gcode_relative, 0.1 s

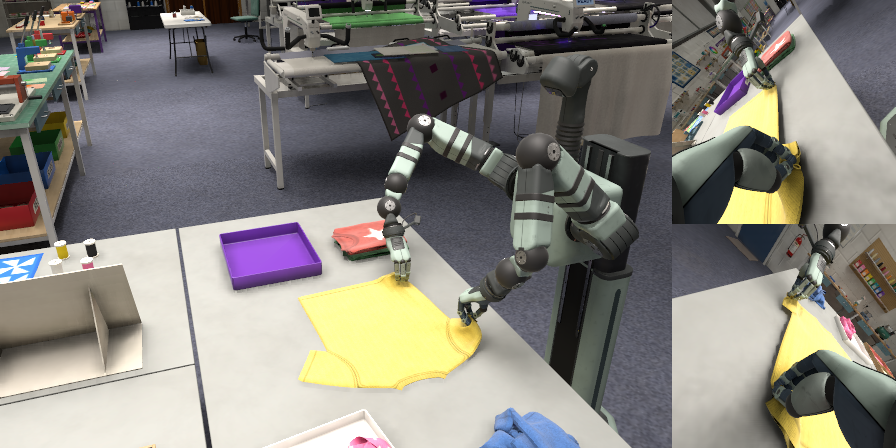R 446 -129 28, -8 0 -100, 16 99 -1, 0, tips 13 42 100, 15 51 105, 2 51 105, -10 46 103. L 374 147 43, -8 0 -100, -50 86 4, 0, tips 12 -44 99, 18 -49 105, 3 -49 105, -11 -44 102. Base. Camera 1045 1186 893, -26 -86 -44, -95 30 -3

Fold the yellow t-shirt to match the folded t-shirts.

T1 G91 G1 X0.0 Y-0.2 Z2.4 A0.0 B1.1 C0.0 S0.0
T2 G91 G1 X1.1 Y0.2 Z5.4 A0.0 B0.7 C0.0 S0.0
